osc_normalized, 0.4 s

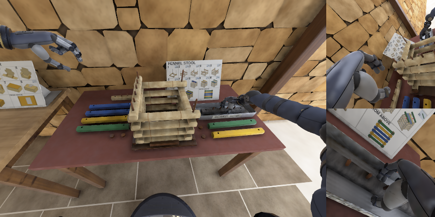R 664 -449 17, 0 0 -100, 100 6 0, 41, tips 15 18 124, 24 74 125, 7 75 125, -10 42 61, -22 40 55. L 546 332 401, 27 -37 -89, -52 72 -46, 41, tips 15 -19 124, 23 -75 126, 6 -75 125, -10 -40 66, -22 -39 59. Base. Head -1 45. Camera 131 -1 568, 71 -1 -71, -2 -100 0

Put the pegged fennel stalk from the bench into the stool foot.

[-0.001, -0.002, 0.279, 0.000, 0.000, 0.000, 0.13, 0.000, 0.000, 0.000, 0.000, 0.000, 0.000, 0.000, 0.000, 0.000, 0.001, -0.002, 0.017, 0.004, -0.006, 0.011, 0.058, 0.026, -0.128, 0.048, 0.104, 0.164, 0.13, 0.000, 0.000, 0.000, 0.000, 0.000, 0.000, 0.000, 0.000, 0.000, 0.000, 0.000, 0.000, 0.000, 0.000, 0.000, 0.000, 0.000, 0.000, 0.000, 0.000]
